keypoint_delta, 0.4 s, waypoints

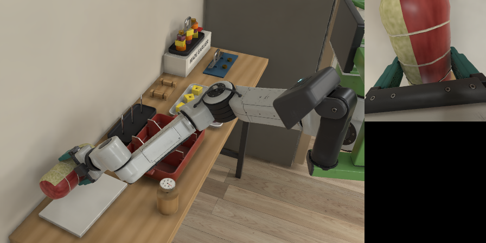R -324 889 907, -66 65 37, 57 76 -31, 88. Base. Camera 1903, 1 61 79, 100 -2 0

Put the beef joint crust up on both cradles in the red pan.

R511497507504499498488488507 B500500500
